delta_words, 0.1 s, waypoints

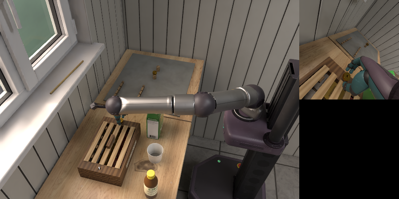R -150 945 850, 0 100 -1, 9 1 100, 34, tips 15 22 124, 24 70 126, 6 70 126, -10 41 56, -22 42 51. Base. Camera 1052, 0 69 72, 100 1 0

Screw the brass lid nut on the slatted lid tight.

R right 2 up 3 away 1 ccw 21 open 22t500492500i499511499m500514498r500500505l500499503 B500500500
